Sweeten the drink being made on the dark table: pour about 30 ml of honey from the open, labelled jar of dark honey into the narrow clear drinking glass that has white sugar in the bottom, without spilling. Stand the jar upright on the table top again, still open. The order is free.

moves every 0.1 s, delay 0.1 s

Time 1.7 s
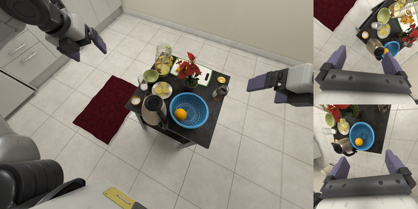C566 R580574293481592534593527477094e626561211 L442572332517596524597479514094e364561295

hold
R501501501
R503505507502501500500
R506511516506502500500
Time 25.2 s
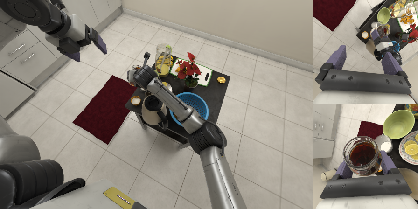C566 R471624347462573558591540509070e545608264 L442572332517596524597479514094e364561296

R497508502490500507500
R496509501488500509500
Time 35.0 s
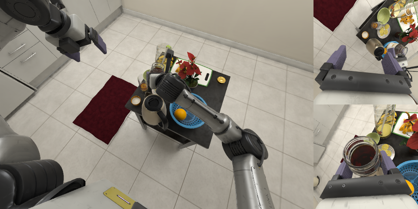C566 R504605331477557579597515518070e580606254 L442572332517596524597479514094e364561295

R551498478511500492500e545506466
R550501478510501493500
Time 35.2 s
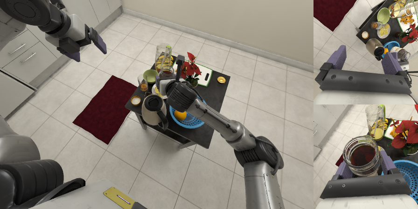C566 R514604327480552583598508519070e590607247 L442572332517596524597479514094e364561295

R549504479508502494500
R551506483505503496500
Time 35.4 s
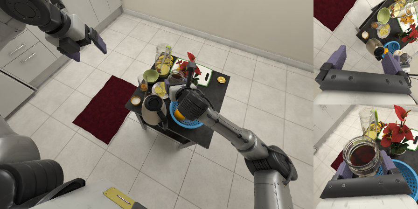C566 R524605322483547586598502518070e598608239 L442572332517596524597479514094e364561295

R553507488503503498500
R555509494501504499500
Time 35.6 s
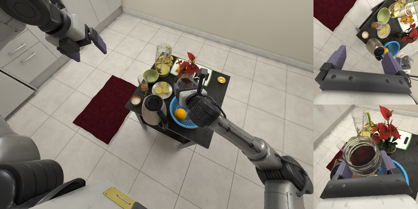C566 R535607319485546588599501516070e605608232 L442572332517596524597479514094e364561296

R556512500501504500500
R554515508500504500500e518500471
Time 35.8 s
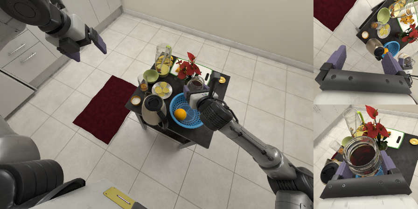C566 R546609319488546588599500514070e610607224 L442572332517596524597479514094e364561295

R551518514500505500500e512501478
R548520519500505500500
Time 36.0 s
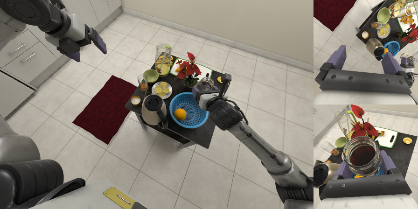C566 R557613322490546588599500510070e613607220 L442572331517596524597479514094e364561296

R546522522501505500500
R546522524500505500500
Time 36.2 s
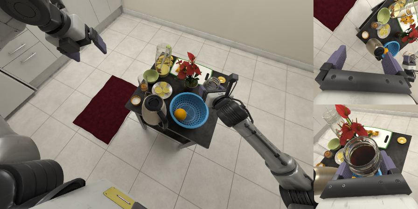C566 R566618326493546589600501507070e614607218 L442572332517596524597479514094e364561296

R546521524500505500500
R545520524500505499500
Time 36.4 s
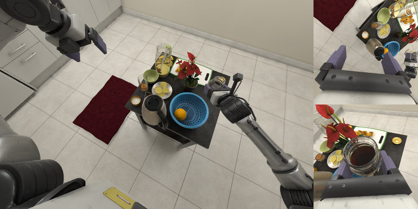C566 R575622331496546589600501504070e614606217 L442572332517596524597479514094e364561295

R544523523500504499500
R543525521500504500500
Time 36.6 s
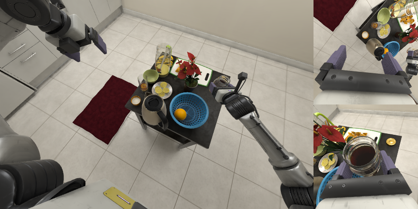C566 R584627336499546589600500501070e614606218 L442572332517596524597479514094e364561296

R543528519501503500500
R536534517501503500500
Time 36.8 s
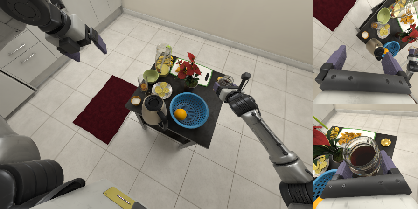C566 R593633340501546589600500498070e613606220 L442572332517596524597479514094e364561295

R527540514
R516544509e485518509
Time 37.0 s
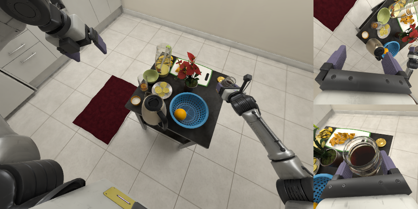C566 R600641343503545589600500497070e611608222 L442572332517596524597479514094e364561296

R508543505e485519507
R503537502
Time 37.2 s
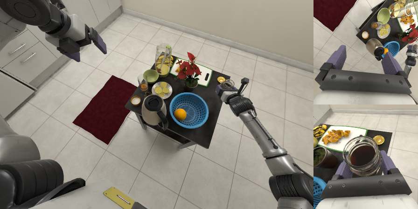C566 R602650344503545589600500497070e608612223 L442572332517596524597479514094e364561296

R501527501
R501518501
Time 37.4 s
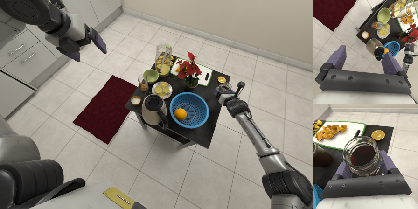C566 R602656344503545589600500497070e606614224 L442572332517596524597479514094e364561296

R500512501
R500509501
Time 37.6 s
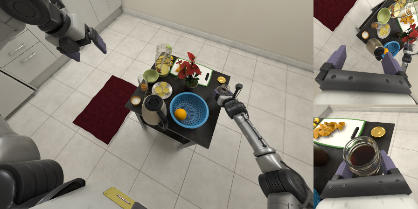C566 R602659344503545589600500497070e605615225 L442572332517596524597479514094e364561296

R499509500
R499505500
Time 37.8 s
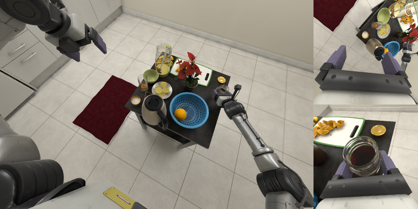C566 R602661344503545589600500497070e604616225 L442572332517596524597479514094e364561296

R500501500
hold
